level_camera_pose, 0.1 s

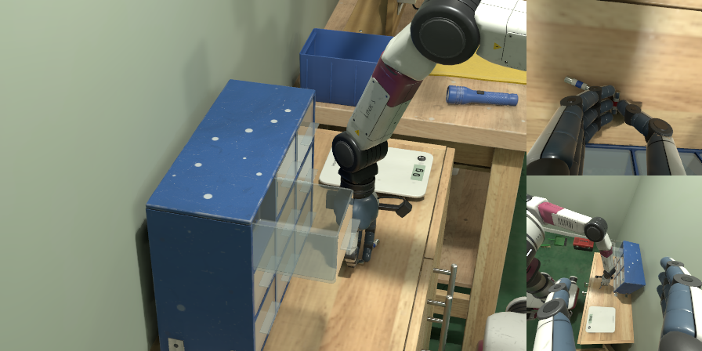R 301 328 1473, -35 57 -75, -93 -32 19, 126, tips 0 -75 145, 23 74 147, 0 74 147, -23 74 147. L 155 1022 1251, 0 100 0, -27 0 -96, 4, tips 0 13 144, 23 -8 146, 0 -9 146, -23 -8 146. Camera 1040, -1 56 83, 100 1 0
R575582618465557425407468519126t500500500i500500500m500500500r500500500 L539756563500600500473500404004t500500500i500500500m500500500r500500500

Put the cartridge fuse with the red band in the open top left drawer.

L539754563500600500473500404000t500497499i500502499m500503499r500501500
